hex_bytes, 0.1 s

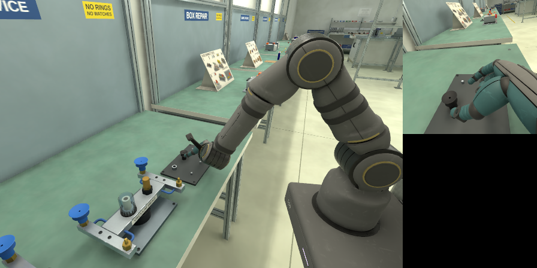R -33 423 649, -68 59 45, 55 1 83, 34, tips 13 7 105, 13 72 105, 5 36 62. Base. Camera 1301, 0 48 88, 100 0 0

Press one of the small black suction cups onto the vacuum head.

80080080080080080092B800800800800800800800800800800800800
